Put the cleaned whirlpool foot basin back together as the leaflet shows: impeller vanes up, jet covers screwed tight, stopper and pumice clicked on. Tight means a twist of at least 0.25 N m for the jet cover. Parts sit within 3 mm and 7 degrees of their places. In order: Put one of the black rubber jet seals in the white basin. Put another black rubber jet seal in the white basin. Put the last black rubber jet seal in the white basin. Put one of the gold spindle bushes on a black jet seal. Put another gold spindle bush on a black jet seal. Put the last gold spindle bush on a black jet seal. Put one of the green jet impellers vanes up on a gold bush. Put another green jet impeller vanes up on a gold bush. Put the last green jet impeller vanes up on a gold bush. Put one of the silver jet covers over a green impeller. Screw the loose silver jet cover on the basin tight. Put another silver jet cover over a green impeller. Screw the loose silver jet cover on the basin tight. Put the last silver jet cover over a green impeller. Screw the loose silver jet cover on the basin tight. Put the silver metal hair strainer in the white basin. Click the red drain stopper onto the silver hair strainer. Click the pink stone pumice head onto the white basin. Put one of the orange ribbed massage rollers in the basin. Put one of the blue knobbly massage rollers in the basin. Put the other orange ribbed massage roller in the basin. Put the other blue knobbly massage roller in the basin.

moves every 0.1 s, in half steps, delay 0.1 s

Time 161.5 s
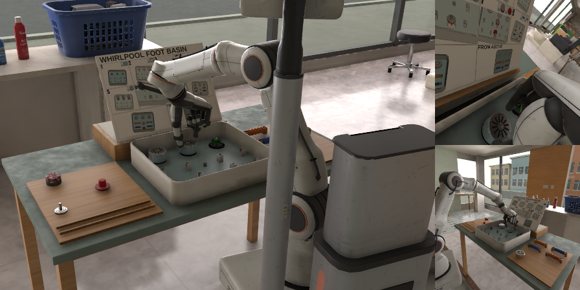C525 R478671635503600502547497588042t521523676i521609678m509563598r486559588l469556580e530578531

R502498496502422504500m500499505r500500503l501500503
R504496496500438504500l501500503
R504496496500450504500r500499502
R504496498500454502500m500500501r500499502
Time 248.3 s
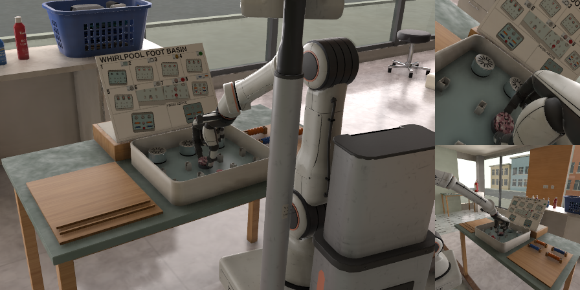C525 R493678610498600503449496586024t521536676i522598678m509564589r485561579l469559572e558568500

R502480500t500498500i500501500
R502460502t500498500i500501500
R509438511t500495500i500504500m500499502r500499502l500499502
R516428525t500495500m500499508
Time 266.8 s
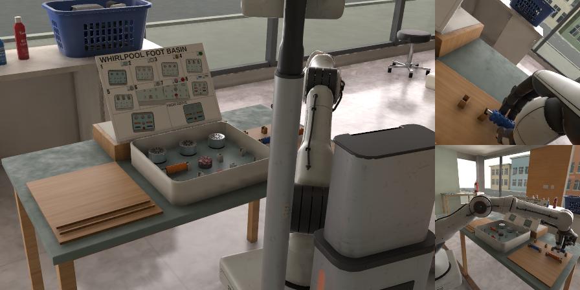C525 R569679699498600503447497585022t521546676i533589678m509589678r486557587l470557578e572604571

R498468498
R498478498t501511497i499495499r500501496l500501497
hold
hold
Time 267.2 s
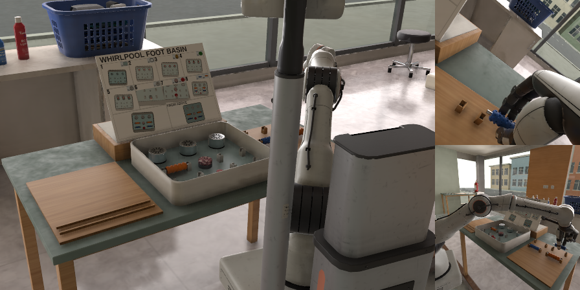C525 R569673699498600503447497585021t521546676i533589678m509589678r486559582l469559574e571603570

Ri499494498r499502498l500501499
R498492494
R493470482
R484448467
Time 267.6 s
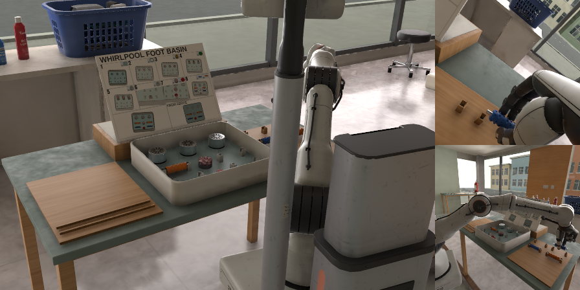C525 R568673698498600502447497585021t521546676i533588678m509588677r486560580l469560573e571603570

R470442442
R460452419
R455464403
R455476401
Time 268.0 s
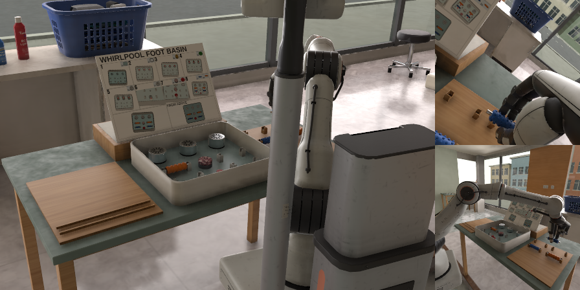C525 R562662684498600504447496585021t521546676i533588678m509588677r486560580l469560573e568589558

R453486401
R453490403
R453494401
R453496401
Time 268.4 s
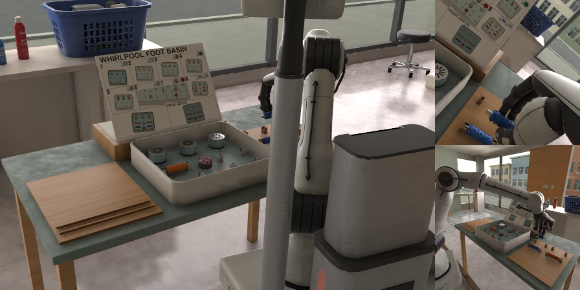C525 R550659660498600504447495585021t521546676i533588678m509588677r486560580l469560573e561574532

R453500397
R451500399
R451502399
R453506401
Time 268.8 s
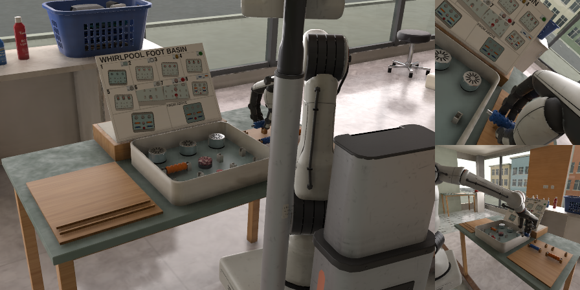C525 R539659638498600504447495585021t521546676i533588678m509588677r486560580l469560573e558569511

R453512399
R453518401
R455528405
R462538412
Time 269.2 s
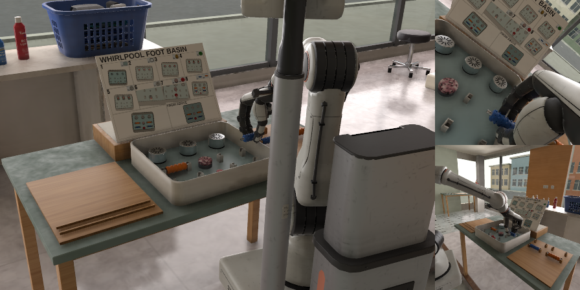C525 R530663619498600504447496585021t521546676i533588678m509588677r486560580l469560573e558569495

R474546440
R486550467
R493538488
R498520498
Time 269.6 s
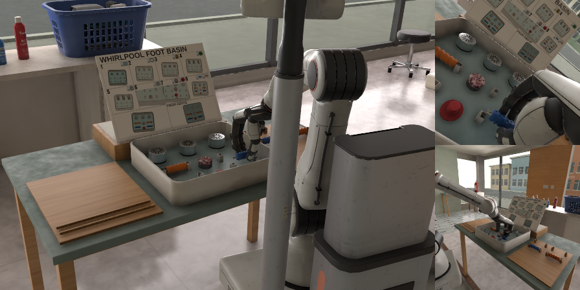C525 R525673607498600503447496585021t521546676i533588678m509588677r486560580l469560573e559570485

R500508500
R502504500
Rt500510498i500495499r500501499
hold
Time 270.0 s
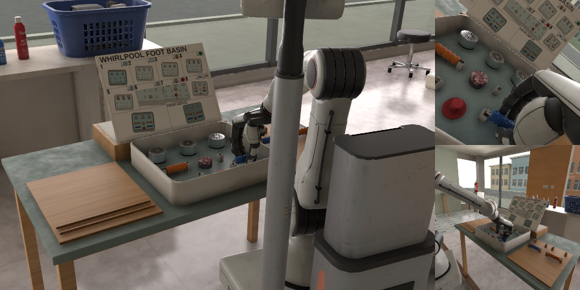C525 R525675607498600503447497585021t521546676i533588678m509588677r486560580l469560573e559570487

R500500500
hold
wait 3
R502500502
hold
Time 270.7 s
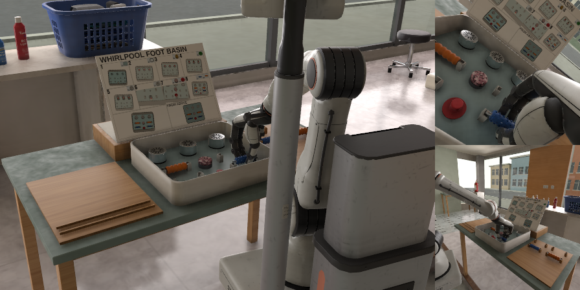C525 R525675607498600503447497585021t521546677i534588678m509589678r486561580l469560573e559570487

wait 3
R502502500
R502506500
R502508500
R500510500
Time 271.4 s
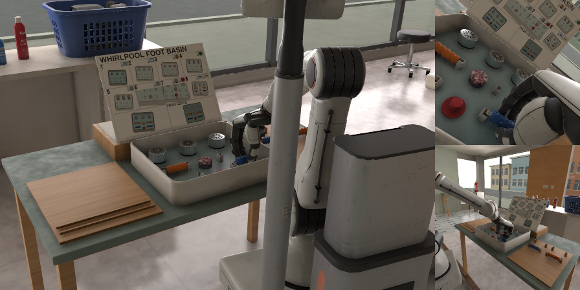C525 R526676608498600503447497585021t521546677i534588678m509589678r486561580l469560573e559570488

R500510500
R500510500
R502506500
R502504498
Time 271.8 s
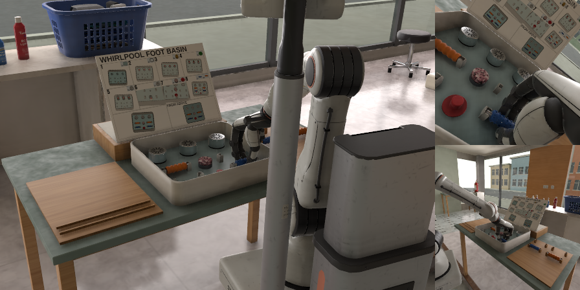C525 R525678608498600502447497585021t521546677i534588678m509589678r486561580l469560573e559569489

R500502498
R500502500
hold
hold
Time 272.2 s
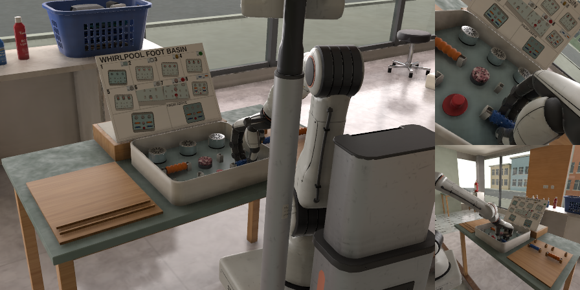C525 R526679608498600503447497585021t521546677i534588678m509589678r486561580l469560573e559569489

Rt501508498i499496499m500496498
R500498500t500503499i500499499m500499499
R500496500t500499500i500501500m500501500
R500492500t500499500i500501500m500501500
R504474502t500498500i500502500m500502500
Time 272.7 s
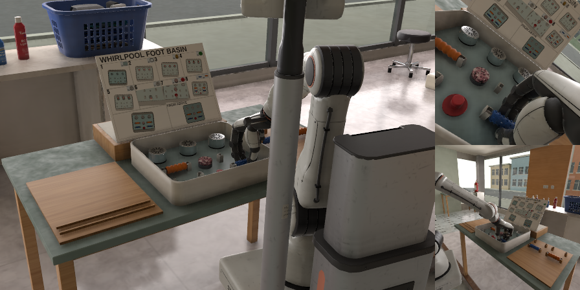C525 R525679608498600503447497585024t521544677i534589678m509590677r486561580l469560573e559569489

R509454507t500498500i500503500m500502500
R520440527t500494500i500505500m500505500r500499502l500499502
R535440546t500494500i500505500r500500505l500500504
R551452565r500498505l500498505
